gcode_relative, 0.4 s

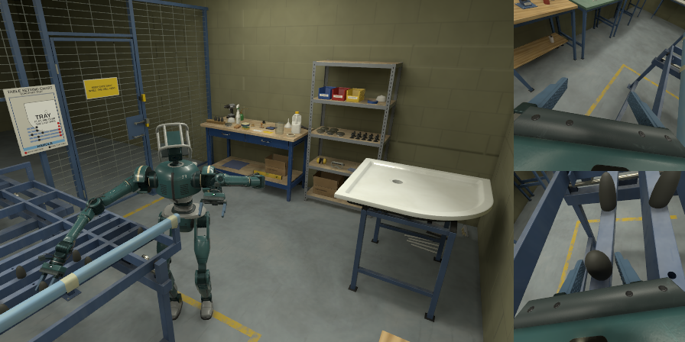R 706 -528 23, 74 -22 -64, -29 -96 -1, 54. L 492 278 319, 85 -9 -52, -10 -99 1, 110. Base. Camera 1939 493 1141, -93 1 -37, 1 100 0

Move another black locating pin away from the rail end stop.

T1 G91 G1 X0.6 Y-0.1 Z-0.6 A0.1 B0.0 C-0.4 S12.1
